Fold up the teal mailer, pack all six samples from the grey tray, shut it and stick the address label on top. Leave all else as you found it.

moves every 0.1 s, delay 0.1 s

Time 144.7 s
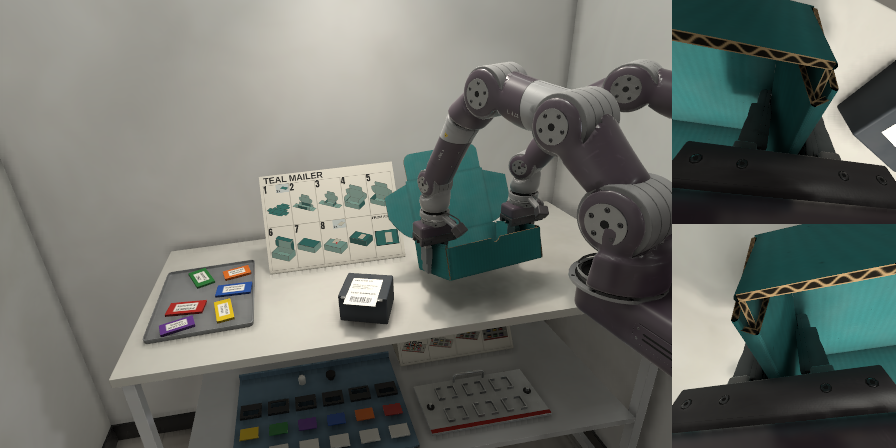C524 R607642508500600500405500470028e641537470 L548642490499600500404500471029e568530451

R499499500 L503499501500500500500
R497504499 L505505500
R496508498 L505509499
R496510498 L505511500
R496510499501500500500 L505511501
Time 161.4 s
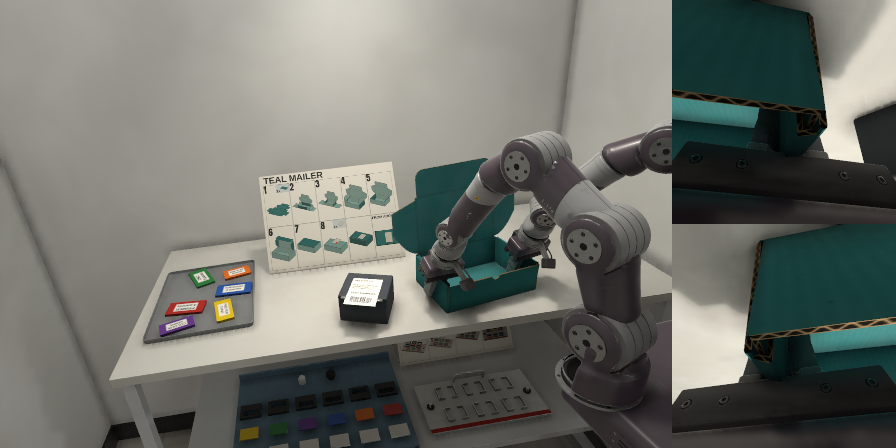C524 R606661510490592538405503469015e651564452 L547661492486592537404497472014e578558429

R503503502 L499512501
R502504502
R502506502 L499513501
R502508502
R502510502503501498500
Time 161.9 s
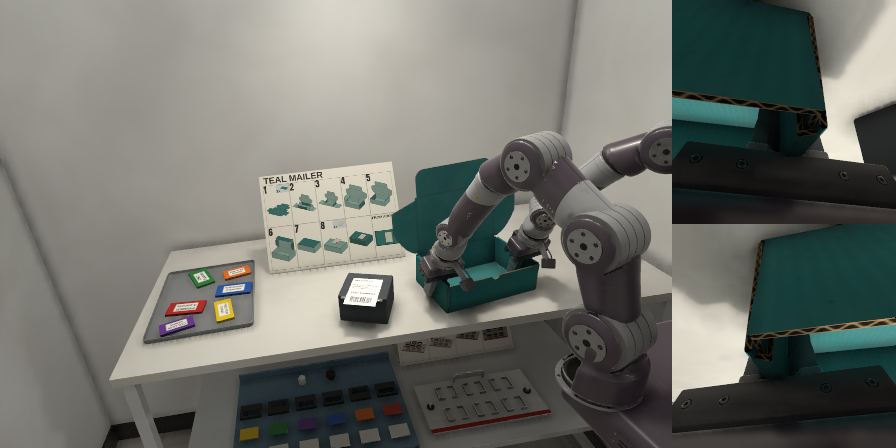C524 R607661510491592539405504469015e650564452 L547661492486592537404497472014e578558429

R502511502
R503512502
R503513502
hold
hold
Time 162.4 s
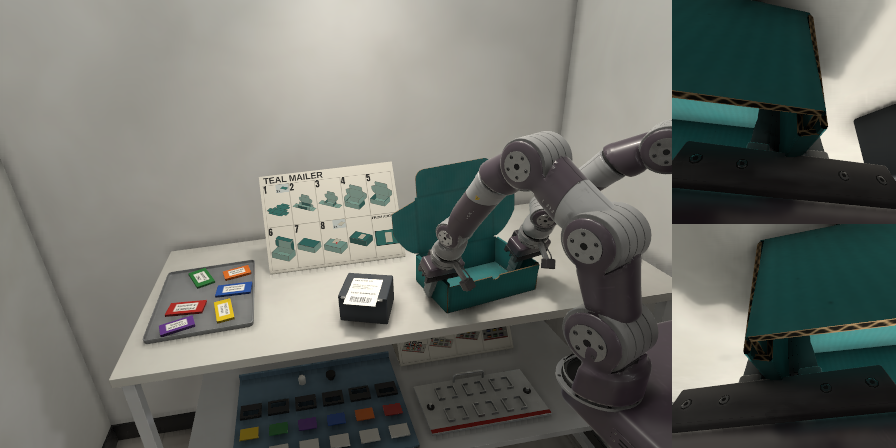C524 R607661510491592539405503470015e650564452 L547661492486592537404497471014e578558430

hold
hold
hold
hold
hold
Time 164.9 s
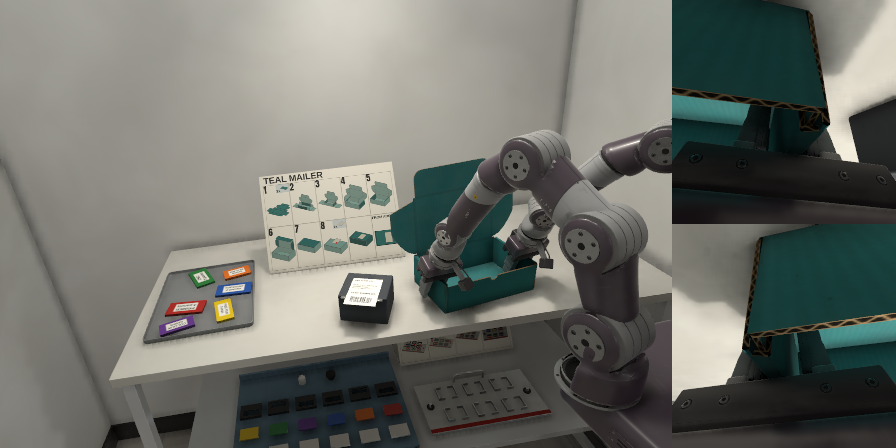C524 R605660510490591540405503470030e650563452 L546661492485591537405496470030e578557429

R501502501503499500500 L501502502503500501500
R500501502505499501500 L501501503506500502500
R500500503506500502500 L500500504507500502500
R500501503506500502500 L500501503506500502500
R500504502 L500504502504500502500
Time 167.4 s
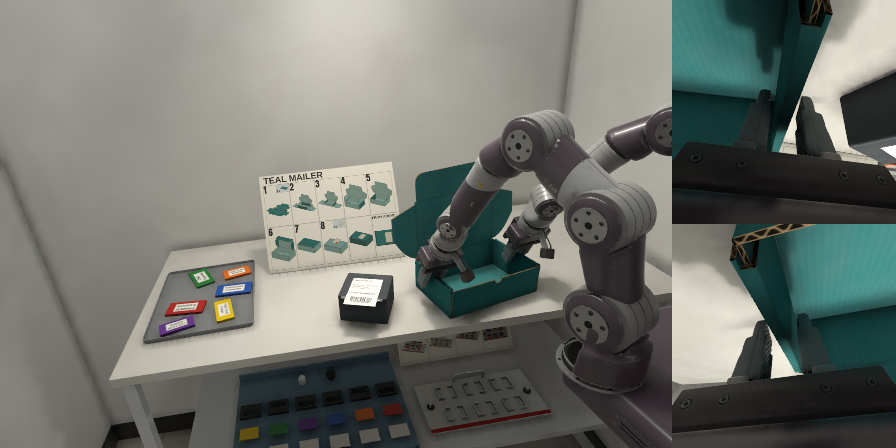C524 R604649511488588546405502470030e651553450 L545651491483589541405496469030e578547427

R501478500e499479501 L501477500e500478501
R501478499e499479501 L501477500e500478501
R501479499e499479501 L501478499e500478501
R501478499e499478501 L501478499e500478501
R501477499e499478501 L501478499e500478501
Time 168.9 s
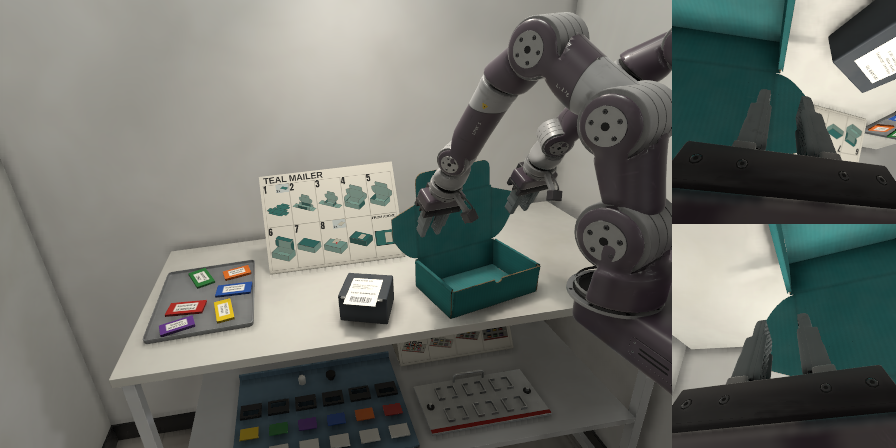C524 R604613511487588546405502470030e651518450 L545615491482589541405496469030e578512427

R502495500 L501495499
hold
hold
hold
R501506498495499498500 L500499496497500499500
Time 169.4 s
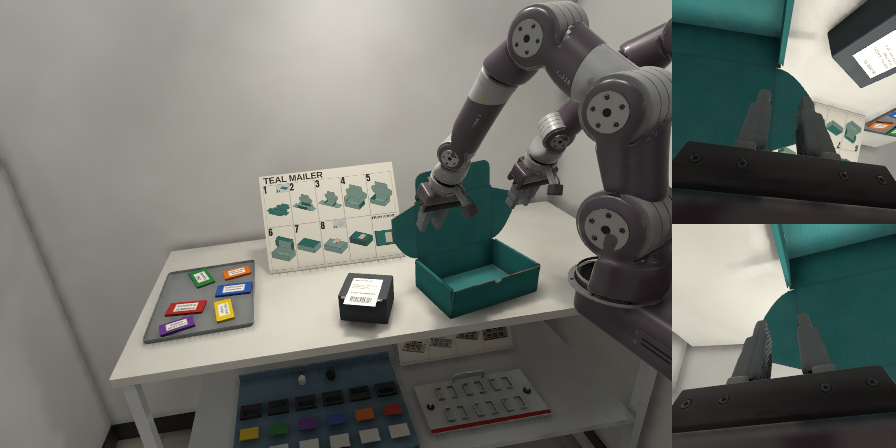C524 R604611511488588546405502470030e651514451 L545613491483589541405496469030e578509428

R500514497490499497492 L499500492494499497506
R500520497486498496500 L496501487490497495500
R499522496484498495491 L495502483487497494509
R500524495483498495500 L494501481486497493500
R500524495483498496494 L494501480486496493507
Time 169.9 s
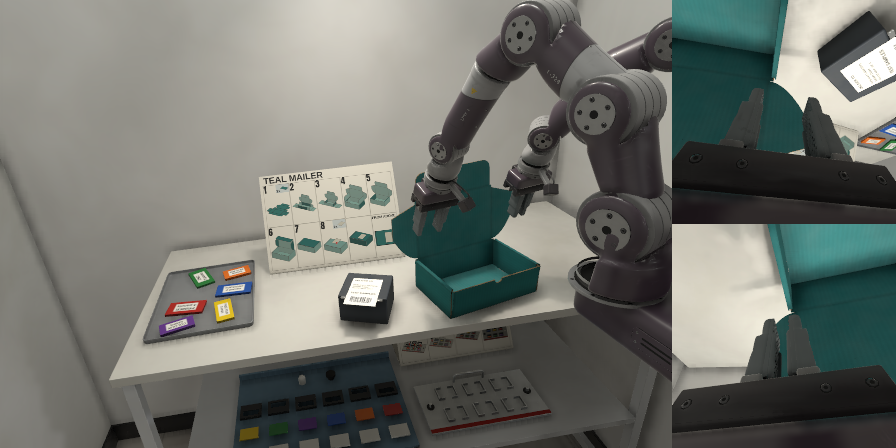C524 R604619510493595529405502468013e647519457 L543614486487595529406498466043e575508430

R500527495484498496500 L494501480485496493500
R500530495486498497495 L495501481486497494510
R501532496490499497500 L496500485488497495500
R502531498494500498500 L497500489491498496500
R502525498 L499500493
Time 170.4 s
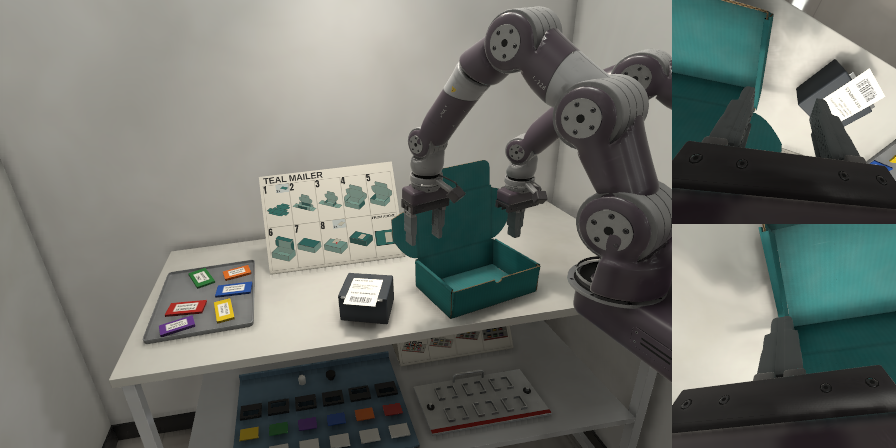C524 R603634508500600502407501464000e641534467 L539615477498600504408500461060e570510432

R502519499
R502514499 L502498498
R502512499
R501511499
R502514499 L501500501
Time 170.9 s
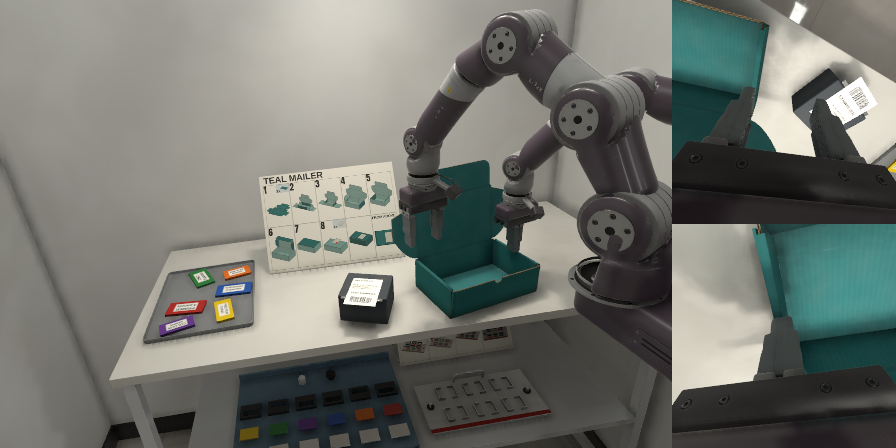C524 R603643508500600501407500465000e639541470 L539615475499600500408500460060e569511433

R502514500
hold
hold
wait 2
L500500503
L500501505
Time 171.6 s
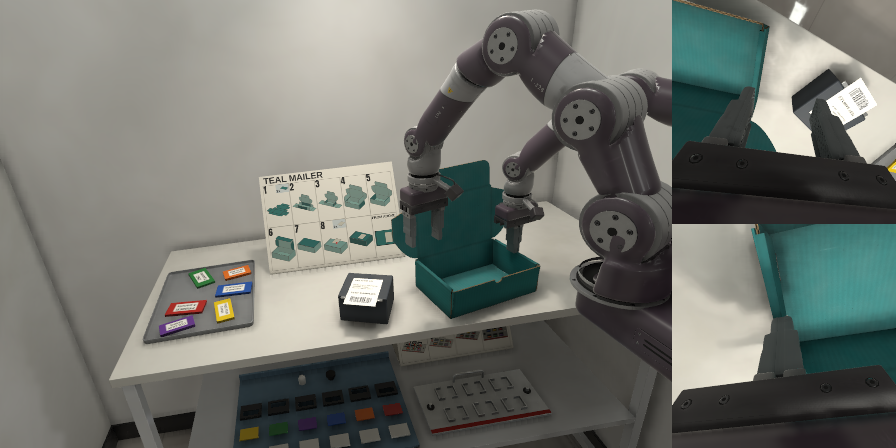C524 R603643508500600501407500465000e639542470 L539615475499600501408500460060e569511433

L500501505
hold
hold
hold
R502501500 L495501494499493500500
R503489499 L488503484499484500503
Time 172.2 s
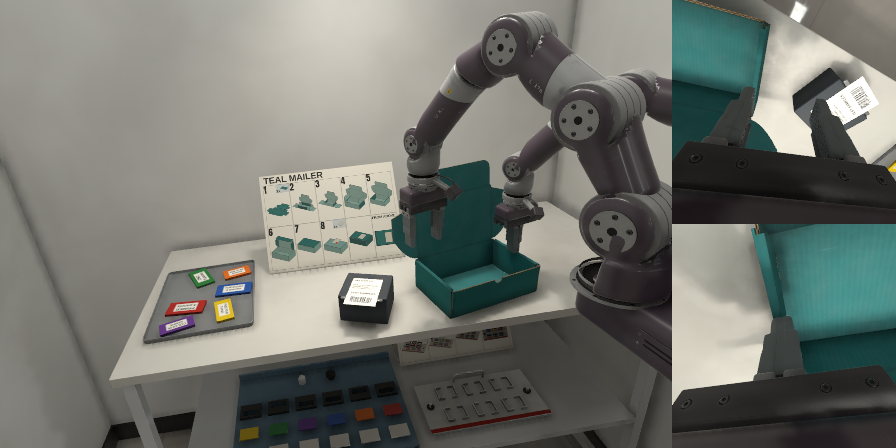C524 R603643508500600501407500465000e639542470 L539615476499600501408500460060e569512434

R506476496 L480505471500475500500
R513466491 L476505460501468500504
R529465483500499500500 L474505454500465500500
R544467480500498500514 L474506455500464501504
R553471480500499500509 L474507457499464501500
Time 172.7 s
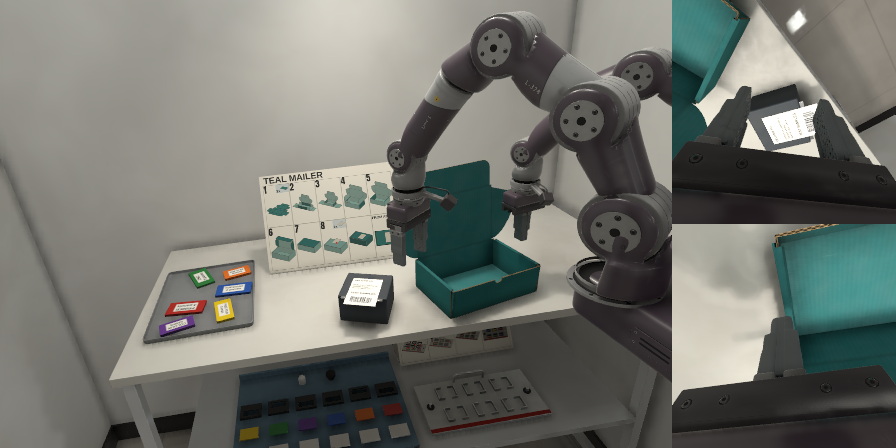C524 R609632505500600501407500464000e645529466 L528618461500600500436501423067e563511426

R557474479499499500507 L474508458499464501504
R559476478 L476508456499463501500
R559475477499498499516 L479508454500462501500
R559475477 L482508452500462501500
R560475477499498499508 L484508451499461500500
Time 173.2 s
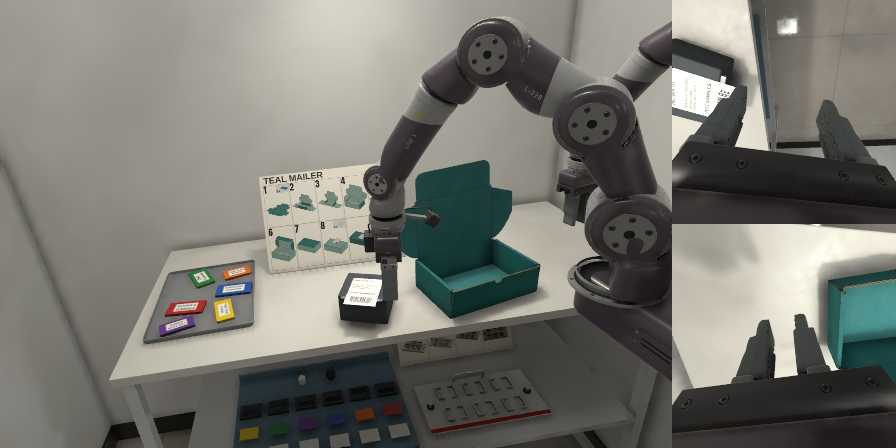C524 R637619494499600501408499462024e664509456 L514622438500600501497501400075e554512416

R559476478 L484508451499461500500
R559476478499499498507 L484508453499462501500
R559476478500499498500 L487506461499469501500
R558476478500498499511 L491504472499478501500
R550479480 L496502485499488501500
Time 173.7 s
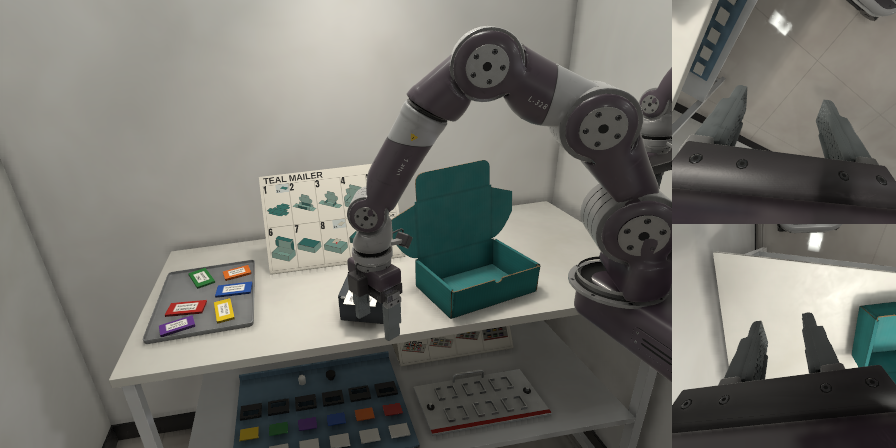C524 R668606483499600501409499459039e682497439 L505627414500600501559500419075e547515404

R540484485
R523491492
R509497497
hold
R502500500
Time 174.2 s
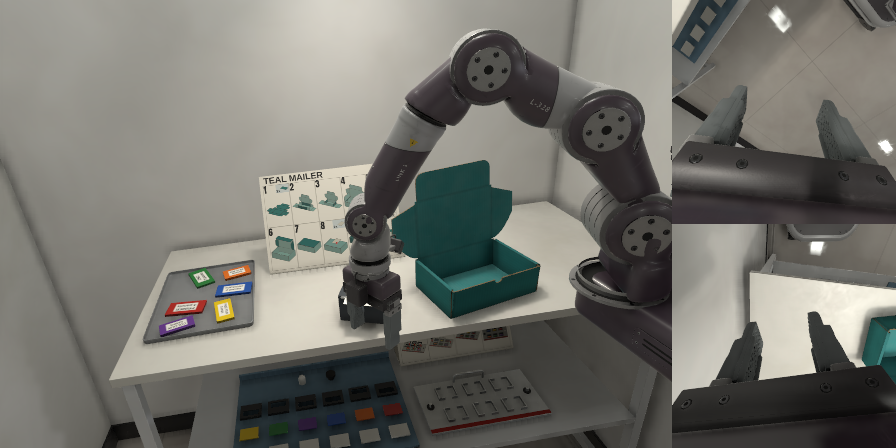C524 R684600477499600501409500458050e689494427 L504627411500600500568500426075e546515402

L501499499
hold
R502500500 L501499498
R503500501 L502498497
hold
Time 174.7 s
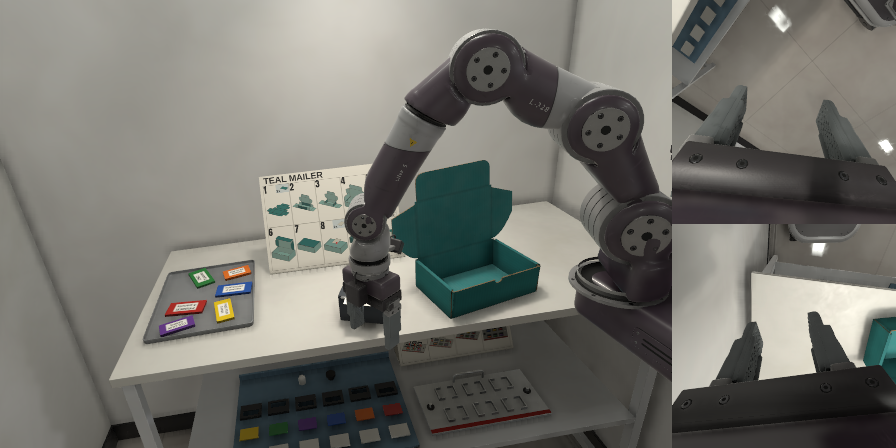C524 R684600477500600500409500458050e689494428 L504627410500600500567500426075e546515402

hold
hold
R501500500 B501501499
B501505496
B501511492
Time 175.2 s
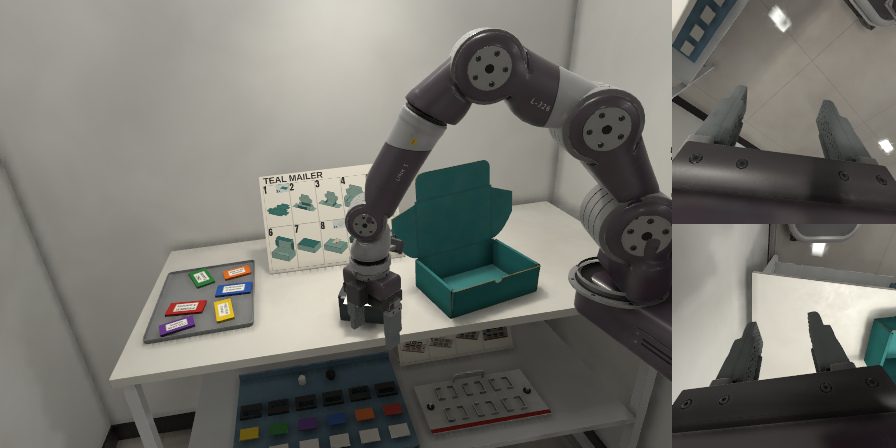C524 R685600477500600500409500458050e688494428 L504627410499600500567500426075e546515402

B502519488
B503527483
B504534478
B505540473
B507546469
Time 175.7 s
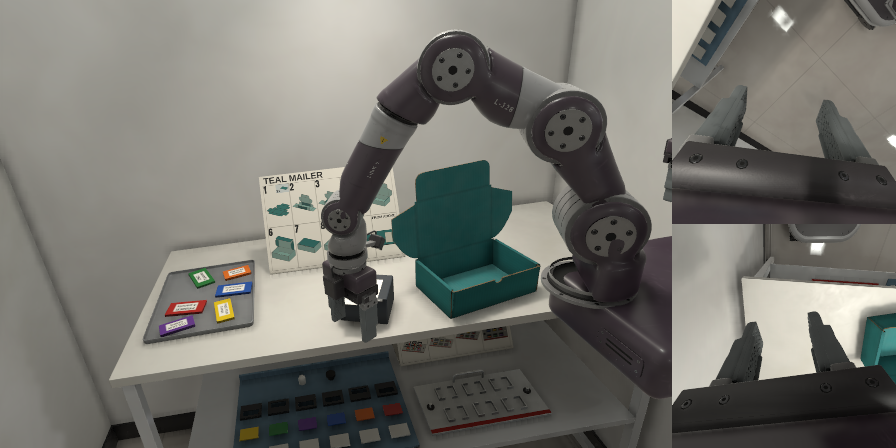C524 R677600473500600500407500464050e679494424 L493627417499600500563500422075e536515406

B507552465
B508557462
B509562459
B509565457
B510568455
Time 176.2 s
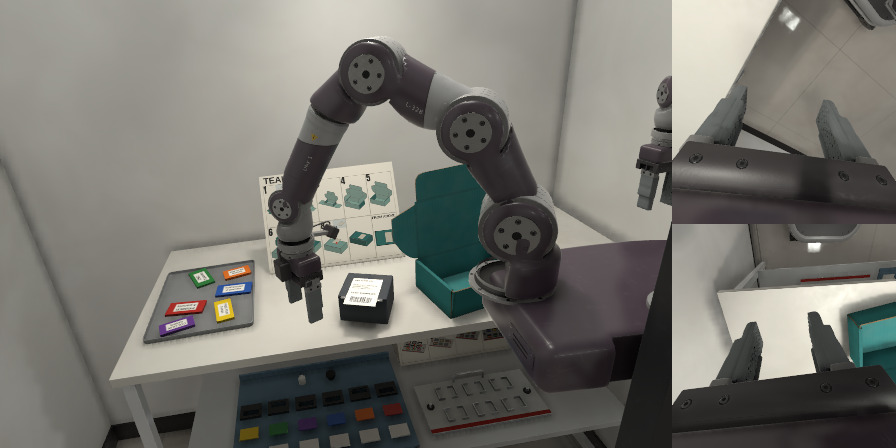C524 R658600466500600500403500477050e655494418 L468627435499600500552500414075e511515418

L500500500 B510570454
B510571453
B510571452
B511571452
B511570454
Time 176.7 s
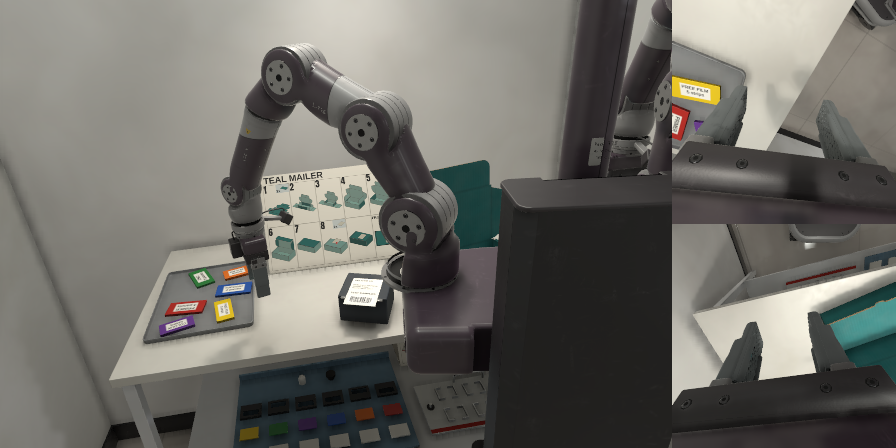C524 R633600460500600500400500494050e623494413 L441627462500600500536500407075e481515438

B510568455
B509566457
B509562459
B508557462
B507552465
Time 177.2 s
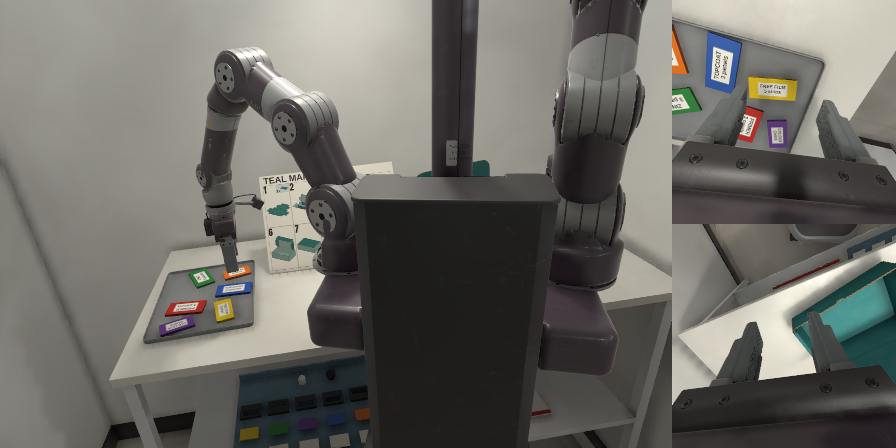C524 R610600459501600500400501510050e591494415 L420627492500600500521500402075e455515462

B506547468
B506541472
B505535477
B503528482
B502520487
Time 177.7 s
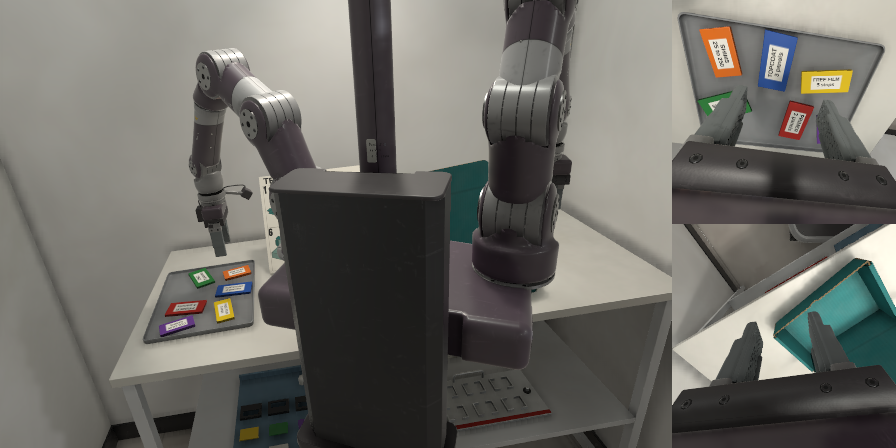C524 R595600461501600500402500520050e571494418 L410627513500600500511500401075e441515480

B501512492
B501506497
hold
hold
hold
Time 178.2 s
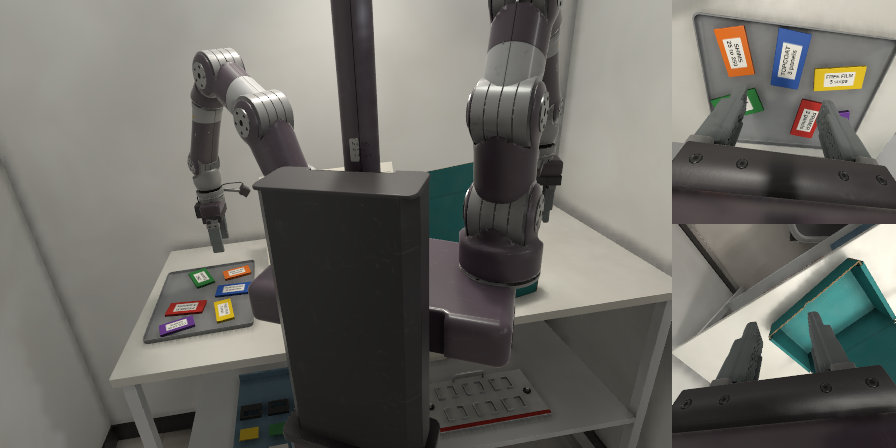C524 R592600461500600500402500522050e565494420 L408627517499600500509500400075e437515485

hold
L503508499
L507518498
L512531498
L515539498
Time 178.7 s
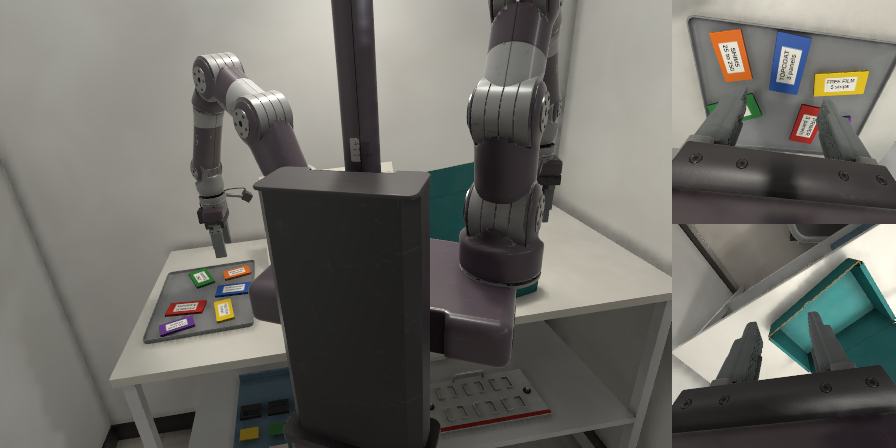C524 R592600461500600500402500522050e565494420 L409633517500600500509500400075e436517486

L514535498
L510525498
L505512498
hold
L501499499
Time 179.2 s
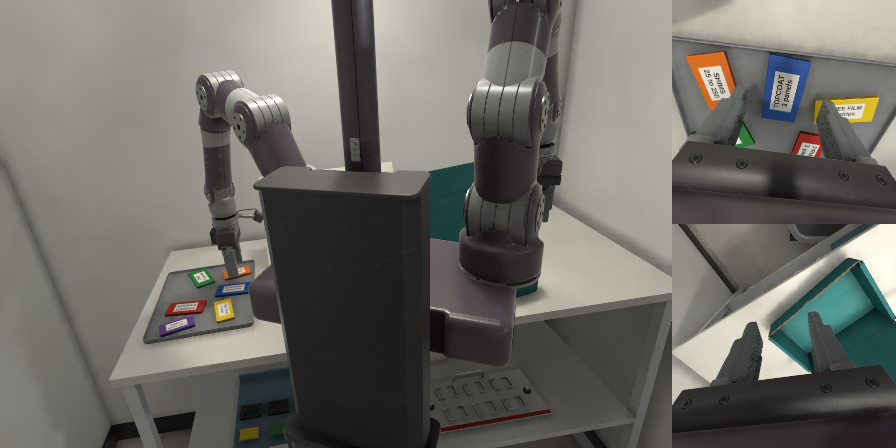C524 R592600461500600500402500522050e565494420 L414646516500600500509500400075e433526493

hold
L501500500500500499503
L500506500
L499514499500500500496
L499523499
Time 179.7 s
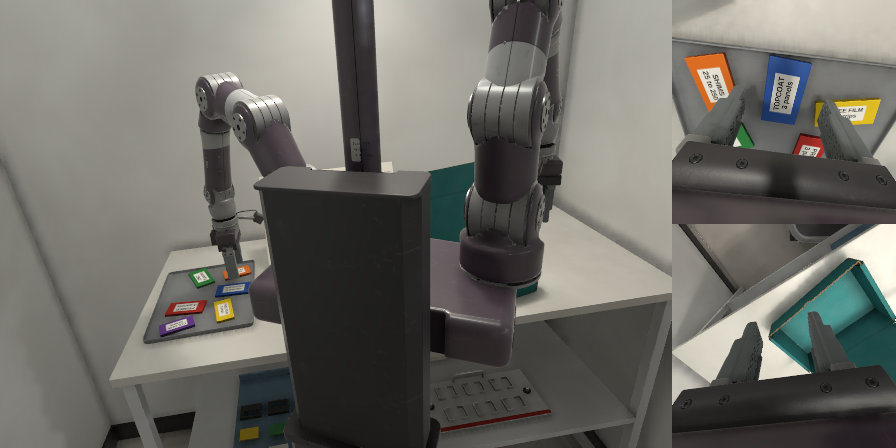C524 R592600461500600500402500522050e565494420 L414648516500600500509500400077e433527493

L499529499
L499527499
L500521499
L501514499
L501509499
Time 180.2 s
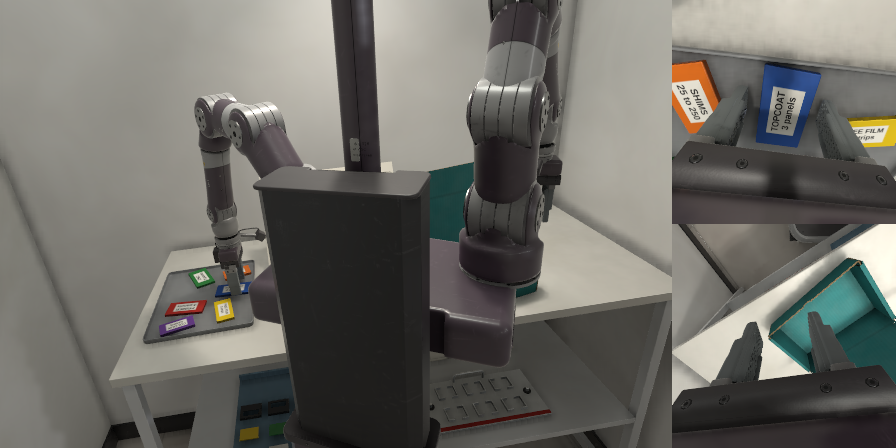C524 R592600461500600500402500522050e565494420 L414662516500600500509500400074e429538497

L501504499
hold
hold
L500499499500500500460
L501499499500500500460
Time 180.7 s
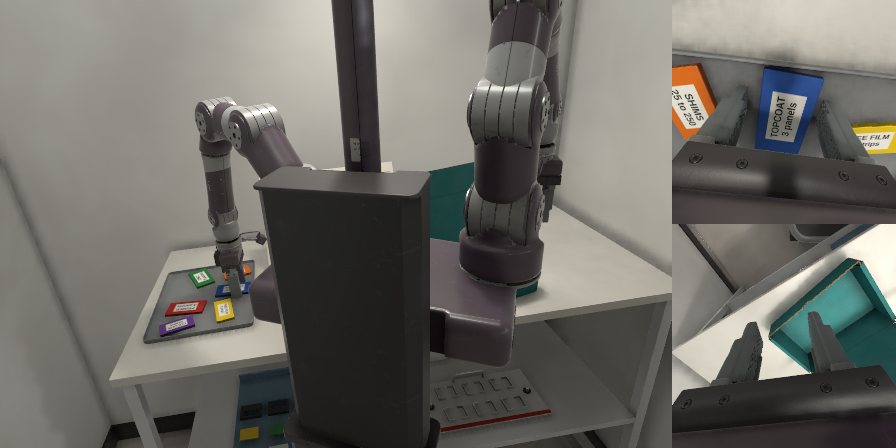C524 R592600461500600500402500522050e565494420 L414663516500600500509500400069e428540498

L501499499500500500460
L501499499500500500490
L500493499500500500490
L500483500500500500490
L501475500
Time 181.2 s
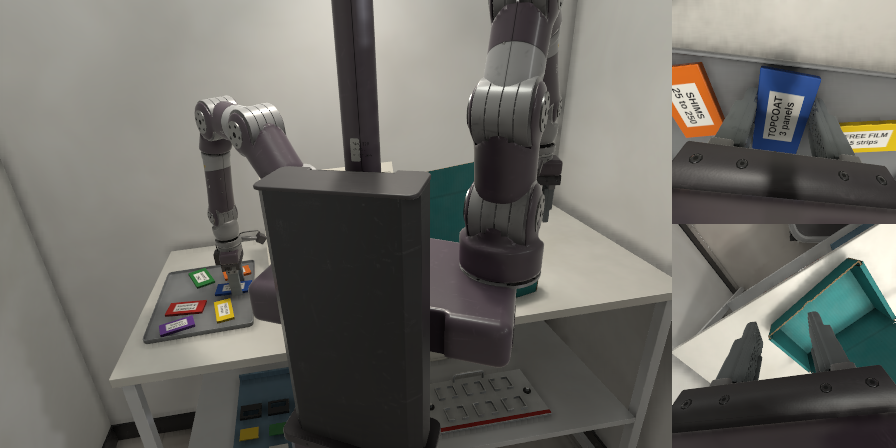C524 R592600461500600500402500522050e565494420 L413662516500600500509500400054e428540498

L501472499
L501477499
L500488499
hold
hold
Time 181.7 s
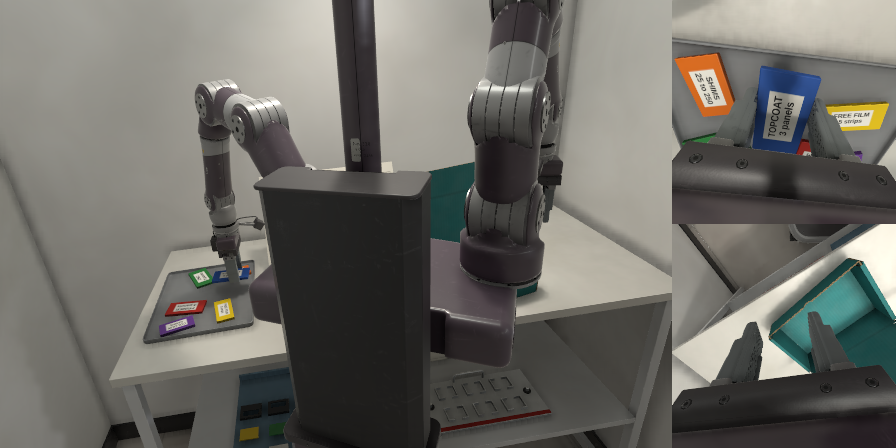C524 R592600461500600500402500522050e565494420 L414652516500600500509500400054e431531495

hold
hold
R506499496500501500500 L514496497
R513498492500503500500 L529493495
R521497488500506500500 L547489493
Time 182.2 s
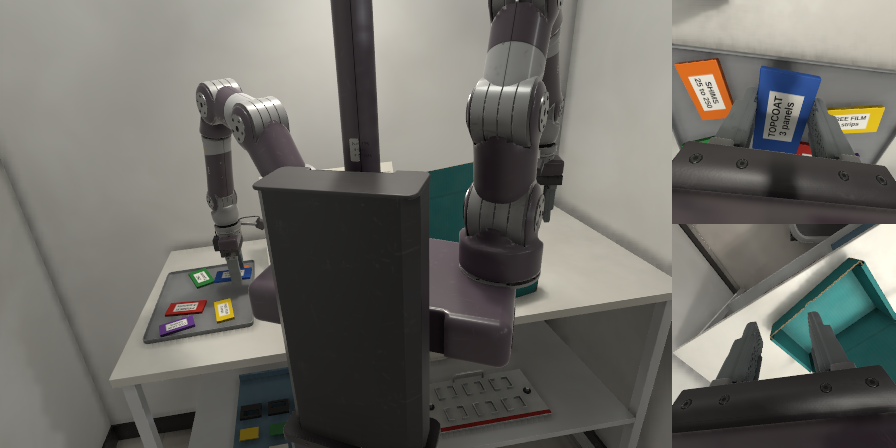C524 R593600460501600500403501523050e565494420 L417651516500600500509500400054e432530495

R526497484500507500500 L560487491
R529496483500508500500 L566485490
R528496483500508500500 L567485489
R522497486499506500500 L566485491
R516498489499504500500 L565484494
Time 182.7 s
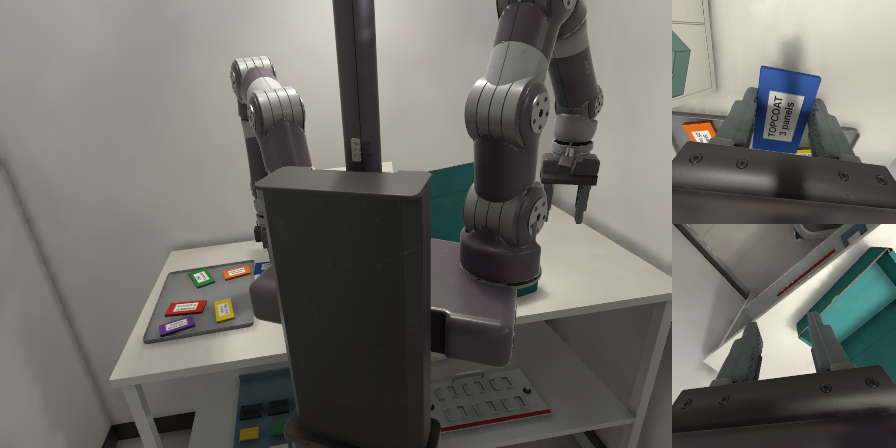C524 R607598453500600501407499535050e568494418 L449645511499600500509500400054e452521496

L565482495
R503499498 L565480494
L564480489
L562479484500501499500
L560479476500506499500
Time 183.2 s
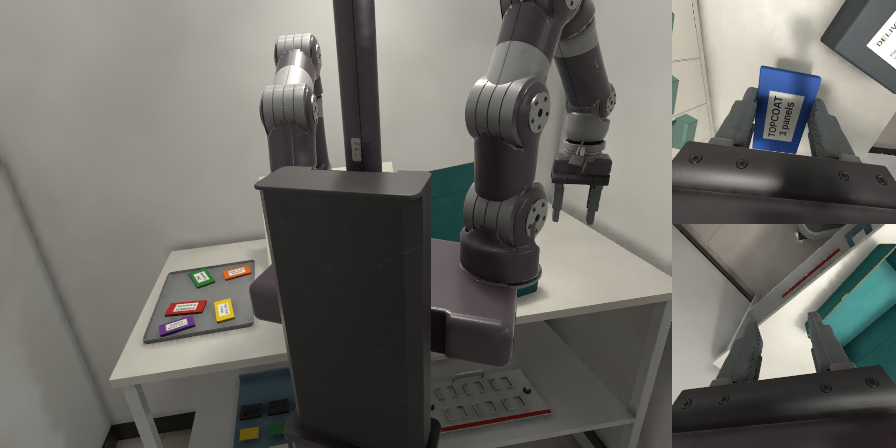C524 R610598451500600500407500538050e570494419 L482636507499600500509501400054e477512491

L557478469499513499500
L553479463499519499500
L550481459499523498500
R499499499 L549489459498524498500
L551498464498525499500
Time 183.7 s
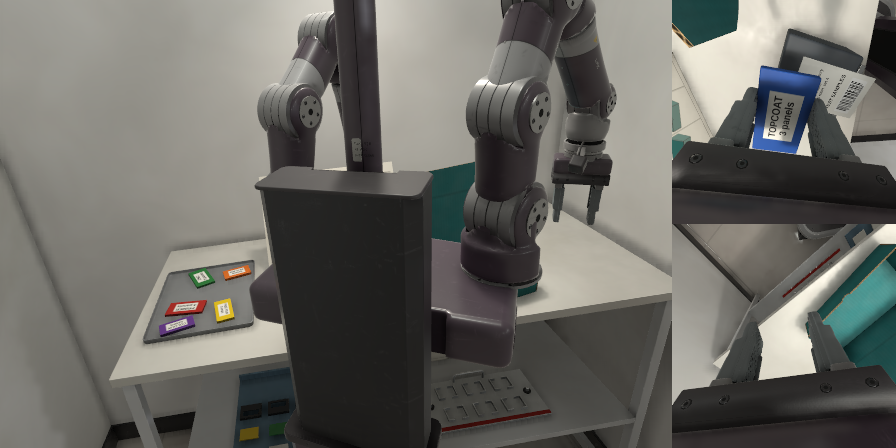C524 R610598451500600500407500538050e570494419 L511625489499600502479502402054e493504472

L555509472498525499500
L558515480498525499500
L561516494498525498500
L563513508499525498500
L563511519499525498500
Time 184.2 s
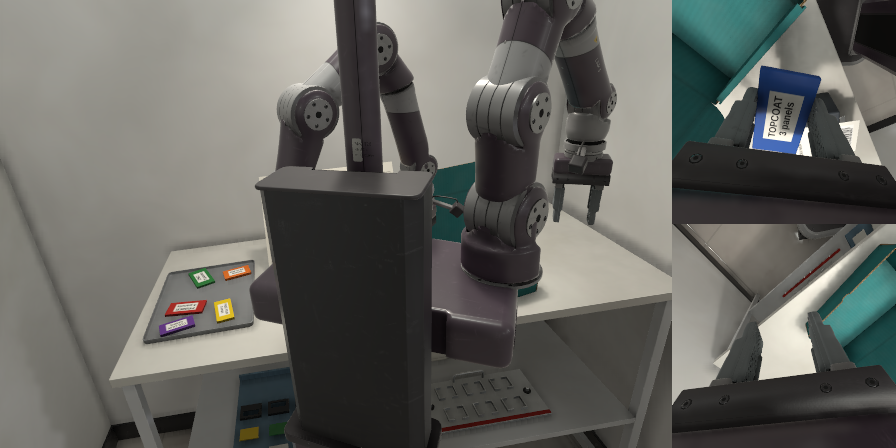C524 R610598451500600500407500538050e570494419 L540631479499600500439499421054e512510467

L563510523500525499500
L564510525500525499500
L563511525500525498500
L557517522500521498500
L547525518501515498500
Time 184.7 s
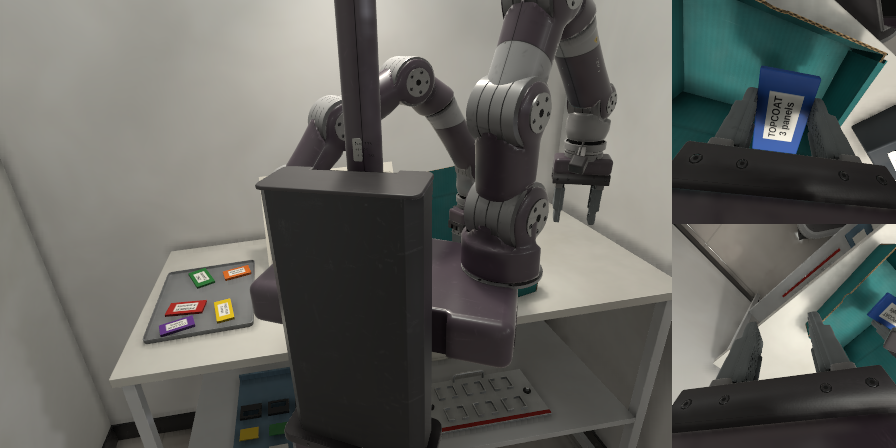C524 R610598451500600500407500538050e570494419 L573637491499600499411499455054e530526473

L531536513501508498500
L516544507
L506544503
L501539501
L499526500
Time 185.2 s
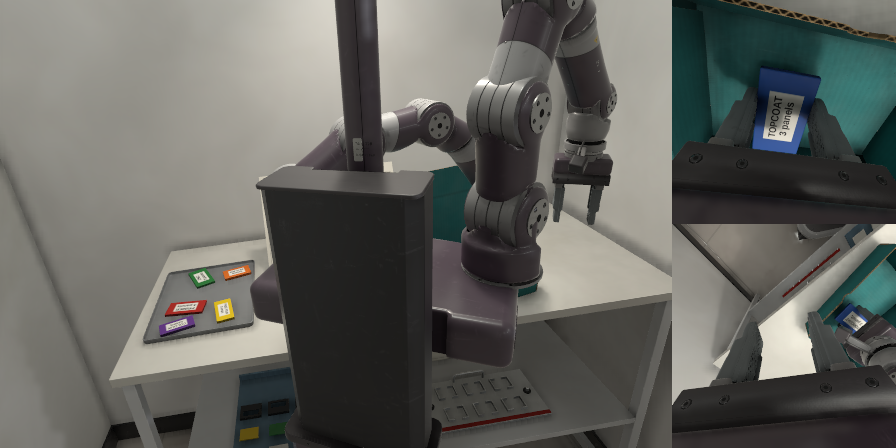C524 R610598451500600500407500538050e569494419 L585657495499600500407499464054e541548477

L499514500
L499505500
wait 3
L499499500
R498499499
R496499500 L498499500
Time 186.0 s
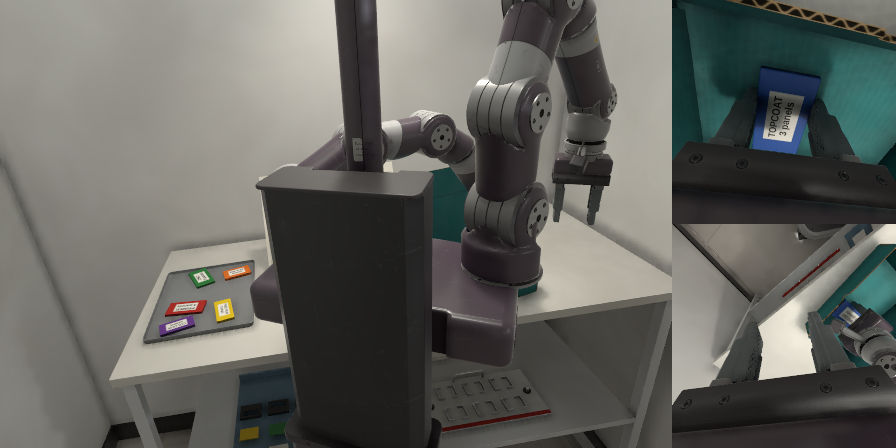C524 R610598451500600500407500538050e569494419 L585663495500600500407500464054e542554478

R495499500 L497499500
hold
L498499500
hold
L499499500500500500515
hold
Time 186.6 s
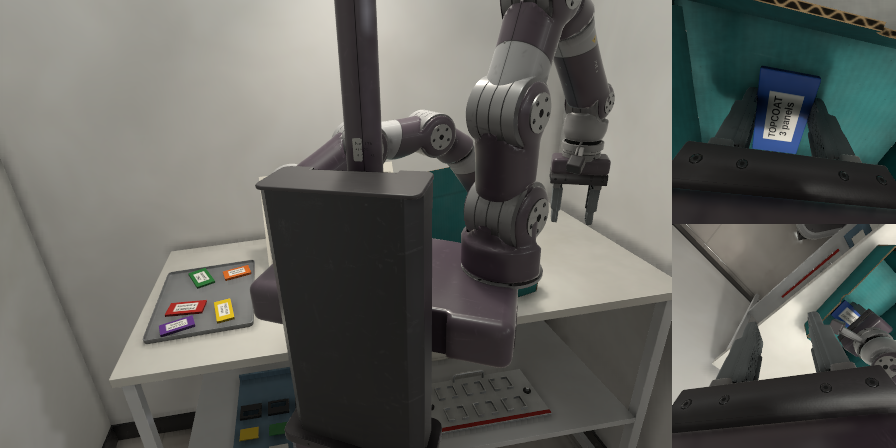C524 R609598451500600500407500538050e569494418 L585663496500600500407500464054e542554478

hold
hold
hold
L499491499
L499478499
L497461499
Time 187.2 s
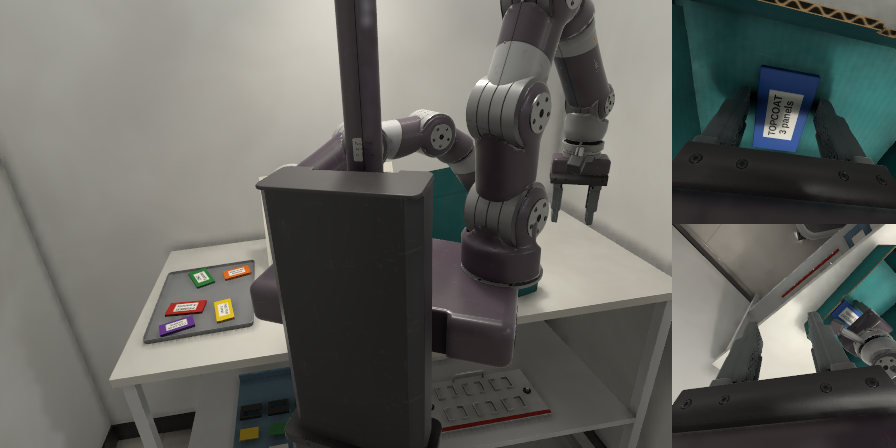C524 R609598451500600500407500538050e569494418 L585662496500600500407500464069e542553478

L493448497
L478448493
L460458487500500501506
L445472483500497501500
L435482480500493501500
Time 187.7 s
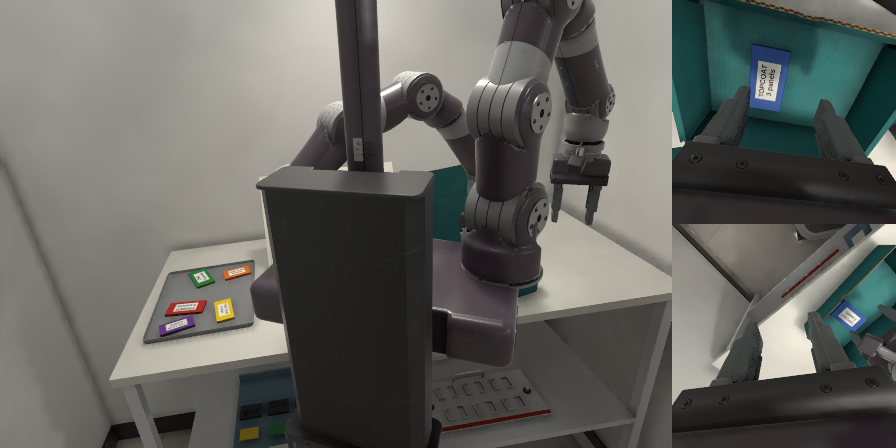C524 R609598451500600500407500538050e569494418 L577640493501600500407501464069e533531474

L431488479499489501500
L430489478499488501500
L429489481499487501500
L429487485499487502500
L429484491500487502500
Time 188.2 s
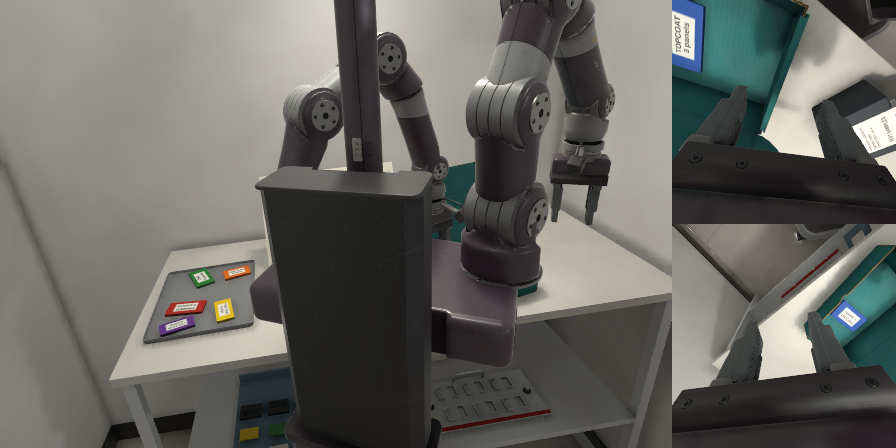C524 R609598451499600500407500538050e569494419 L542633483502600500414502448075e514513469

L430480497500487501500
L434483504499487501500
L441489512499487502500
L446500524500487502500
L448509536500488502500
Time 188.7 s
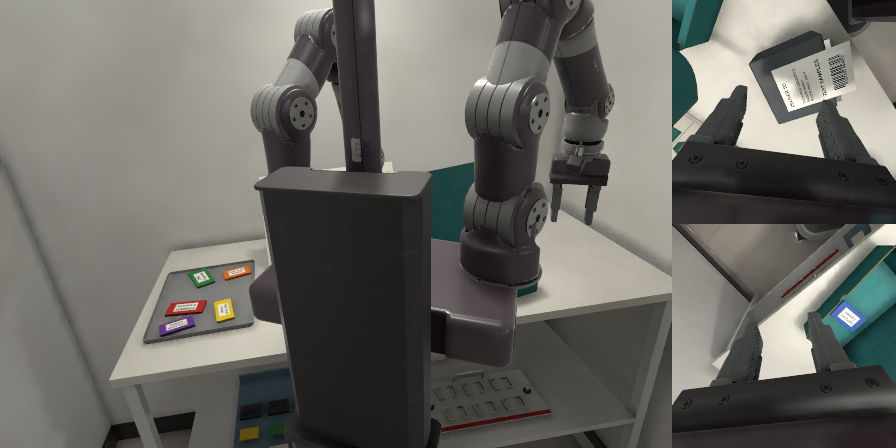C524 R609597451500600500407500538050e569494418 L508625484502600500429501430075e491502467

L445515540500487502500
L440516537500487502500
L435516528501487502500
L432515519501487502500
L430515509501487502500
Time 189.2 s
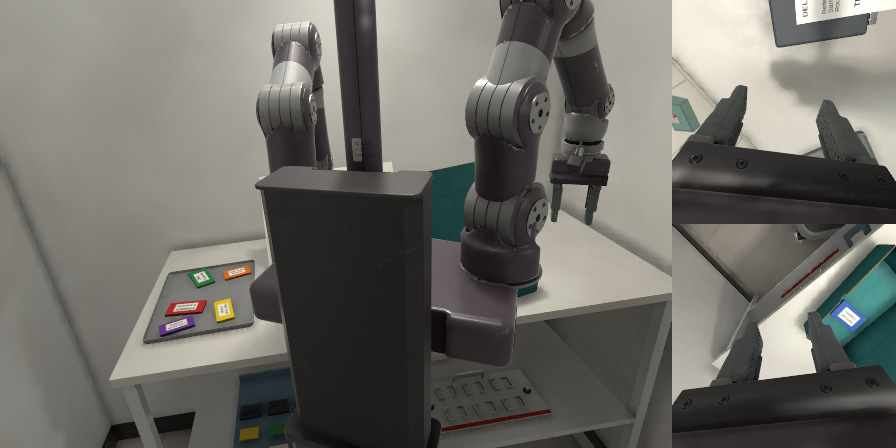C524 R609598451500600500407500538050e569494418 L479631502502600499446500416075e476507483

L429515500501487502500
R500499499 L430514492501487502500
L431514485500487502500
L431513483500487502500
L430511485500487502500
